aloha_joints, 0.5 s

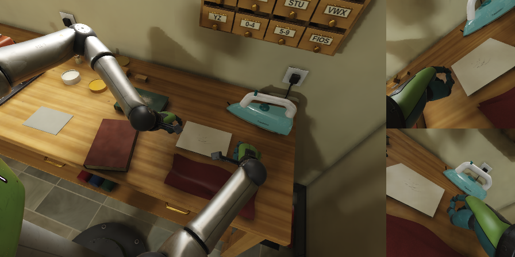R joints 64 -1 -55 35 73 -48 -30, 721 67 29, 2 16 -99, 63 76 14, 0, tips 33 78 94, 28 110 121, 5 40 64, -10 38 59, -22 38 55. L joints 79 48 -103 114 40 -91 126, 517 242 42, 8 -5 -100, -64 -77 -1, 0, tips 33 -78 94, 29 -110 122, 6 -40 64, -10 -38 58, -22 -38 54. Camera 416 -225 696, 23 57 -79, 95 -31 6
[1.383, 0.832, -1.800, 1.992, 0.694, -1.582, 2.202, 0.00, 0.033, -0.078, 0.094, 0.029, -0.110, 0.122, 0.006, -0.040, 0.064, -0.010, -0.038, 0.058, -0.022, -0.038, 0.054, 1.120, -0.022, -0.961, 0.610, 1.271, -0.835, -0.529, 0.00, 0.033, 0.078, 0.094, 0.028, 0.110, 0.121, 0.005, 0.040, 0.064, -0.010, 0.038, 0.059, -0.022, 0.038, 0.055]

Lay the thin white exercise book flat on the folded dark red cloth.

[1.358, 0.838, -1.803, 2.009, 0.684, -1.590, 2.231, 0.00, 0.033, -0.078, 0.095, 0.029, -0.110, 0.122, 0.006, -0.040, 0.064, -0.010, -0.038, 0.058, -0.021, -0.038, 0.055, 1.106, -0.024, -0.966, 0.620, 1.258, -0.821, -0.518, 0.00, 0.033, 0.078, 0.094, 0.029, 0.110, 0.121, 0.005, 0.039, 0.065, -0.010, 0.038, 0.059, -0.022, 0.038, 0.055]
